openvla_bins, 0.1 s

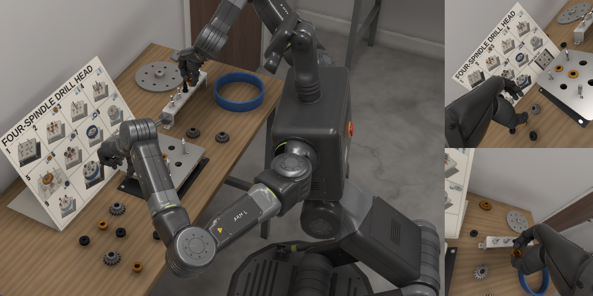R -95 -205 1992, 0 72 69, -51 -59 62, 19, tips 15 29 124, 23 61 125, 6 64 125, -10 43 56, -22 41 51. L -257 52 1731, 0 73 68, 71 48 -51, 36, tips 15 -22 125, 24 -72 126, 6 -72 126, -10 -40 66, -21 -39 59. Camera 1391, 0 -73 -68

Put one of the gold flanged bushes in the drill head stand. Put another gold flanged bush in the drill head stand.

124 138 118 129 134 132 10 128 128 128 128 128 128 128 128 128 128 128 128 128 128 128 123 135 126 128 132 131 97 128 128 128 128 128 128 128 128 128 128 128 128 128 128 128
